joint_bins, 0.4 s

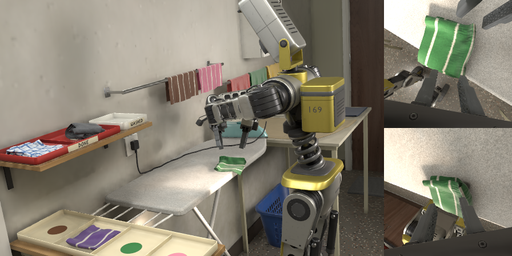R joints 70 39 -78 82 106 -86 -160, 439 -129 965, -32 40 -85, 26 -83 -49, 37. L joints 75 -23 -92 74 65 -107 113, 334 -144 969, 21 26 -94, 33 -93 -19, 34. Torso joints 488. Base. Camera -519 1482 1513, 55 -80 -24, -84 -54 -10

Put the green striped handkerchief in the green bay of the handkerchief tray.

145 123 122 135 115 118 167 72 148 145 124 163 147 143 131 78 127 128 128 128
